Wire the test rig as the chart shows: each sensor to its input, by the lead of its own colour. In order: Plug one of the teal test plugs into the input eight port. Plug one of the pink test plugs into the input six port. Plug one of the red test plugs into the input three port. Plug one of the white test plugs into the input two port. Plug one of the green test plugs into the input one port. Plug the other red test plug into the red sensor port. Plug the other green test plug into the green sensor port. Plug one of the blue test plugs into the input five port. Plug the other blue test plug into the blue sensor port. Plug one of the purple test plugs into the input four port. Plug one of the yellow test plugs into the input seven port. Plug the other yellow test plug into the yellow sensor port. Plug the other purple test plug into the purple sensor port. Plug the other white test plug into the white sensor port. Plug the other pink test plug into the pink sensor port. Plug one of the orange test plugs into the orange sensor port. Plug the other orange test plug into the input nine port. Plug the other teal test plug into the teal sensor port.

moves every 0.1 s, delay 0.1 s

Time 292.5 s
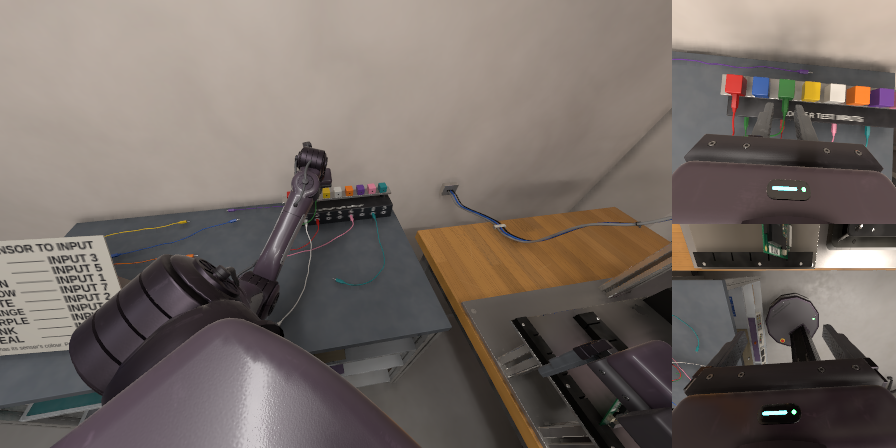C545 R575589252500600499525500403110e604507184 L479620410491584554599500516030e454616307 E542545

L497492491506501501500
L498495495503501501500
L499497497
hold
L500499499
hold
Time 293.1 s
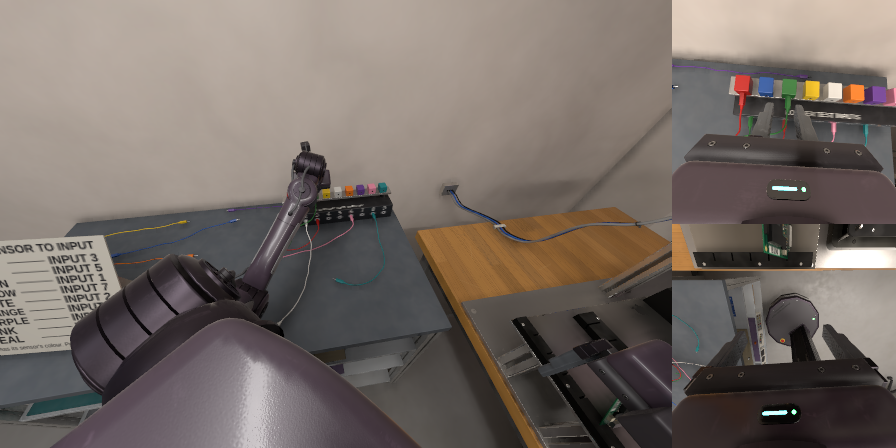C545 R575589252500600499525500403110e604507184 L478617407491579560599500515030e448618303 E542545

L500499499501500500500 B499501500
B493505500
B482514500
B471523500
B462530500
B457534500
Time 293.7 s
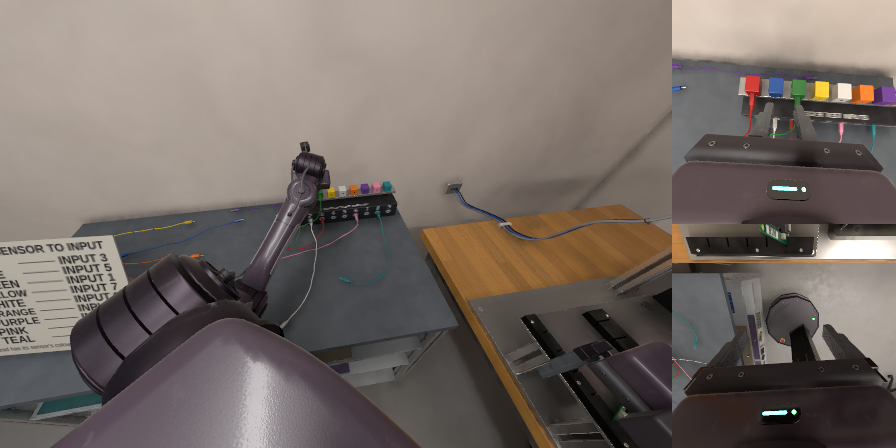C545 R574589252499600500525500403110e601507183 L477617407490579561599500515030e445618302 E542545

B457534500
B462530500
B471523500
B482514500
hold
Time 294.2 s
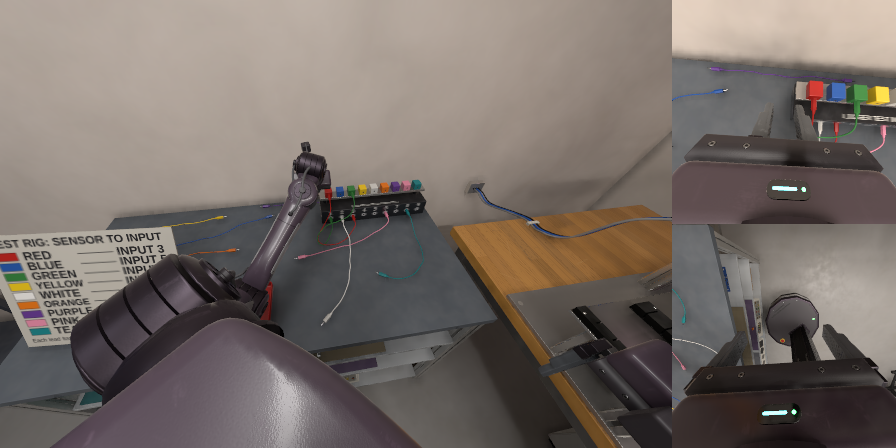C545 R576588253500600499525499403110e606507184 L480618408491579561599499515030e450618304 E542545

hold
hold
hold
hold
hold
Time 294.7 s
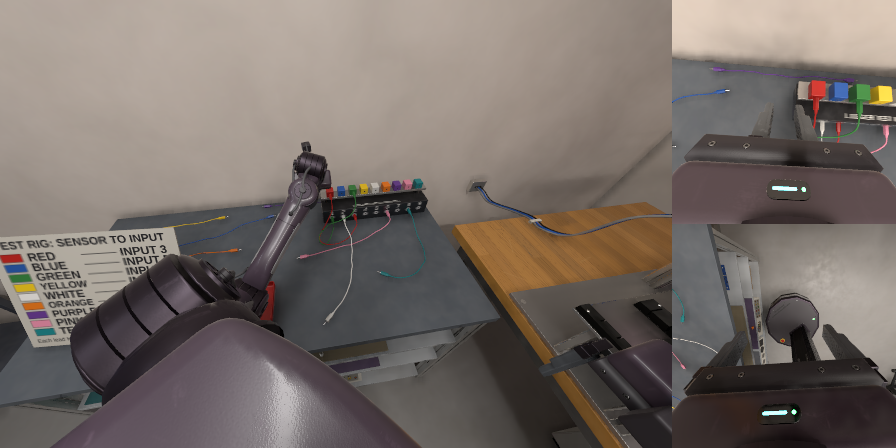C545 R575589253499600499525500403110e603506184 L478617407491579561599500515030e447618303 E542545

hold
L501499499
hold
hold
L496500499500502500500
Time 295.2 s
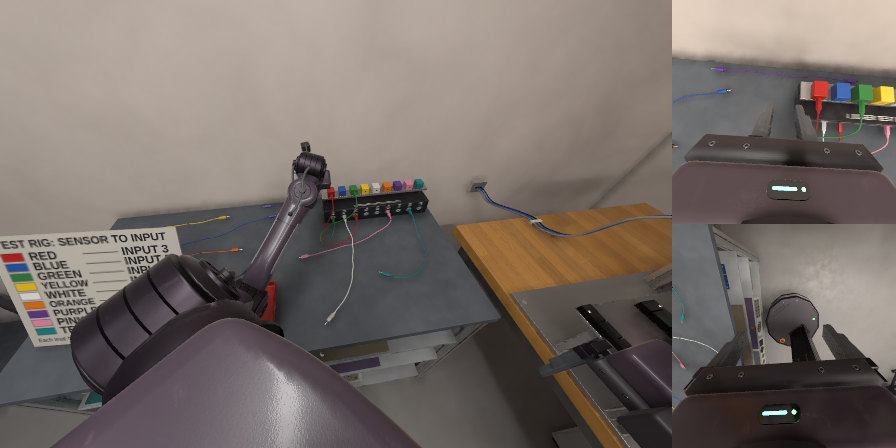C545 R575589253500600499525500403110e604507184 L478617407491579561599500515030e448618303 E542545

L492501499500504500500
L488503501499506500500
L483506502498509500500
L478508503498513500500
L475510504498515500500
